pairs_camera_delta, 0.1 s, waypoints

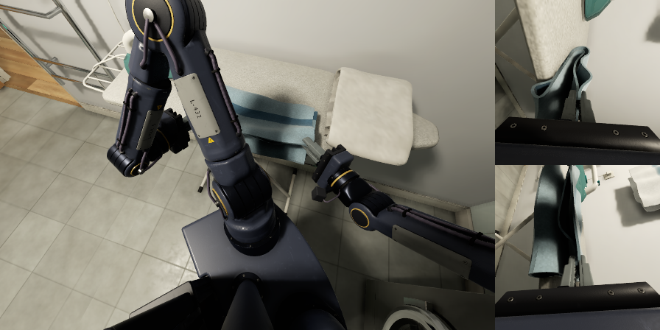R 163 -59 552, -47 -70 54, 7 -63 -77, 5. L -140 -144 593, 63 -58 53, 7 -63 -77, 5. Camera 1404, 0 -44 -90

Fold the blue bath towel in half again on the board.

R: position x=-8 y=+19 z=+11 rotation rx=+3.5 ry=+0.8 rz=-0.4 grip=-5 | L: position x=-8 y=+19 z=+11 rotation rx=+3.0 ry=+0.9 rz=-0.5 grip=-5
